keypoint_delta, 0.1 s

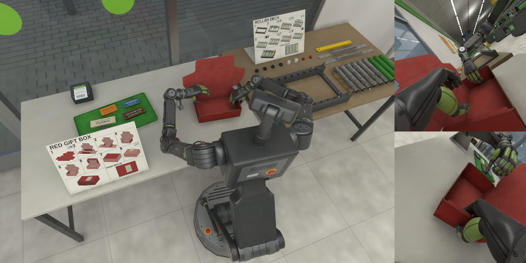R 283 1288 1068, 0 100 0, -98 0 -21, 4, tips 15 39 122, 20 57 124, 4 58 124, -13 59 120, -27 59 109. L 64 1187 1033, 57 79 22, -74 61 -28, 50, tips 15 -14 124, 21 -79 125, 4 -80 125, -12 -80 122, -28 -82 109. Base. Camera 1319, 2 83 55, 100 -2 0

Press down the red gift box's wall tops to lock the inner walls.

R500504500495501498504501500t502527486i500485494m501495498r501497499l500500500 L500521501499503499505497501t500500500i500500500m500500500r500500500l500500500 B500500500
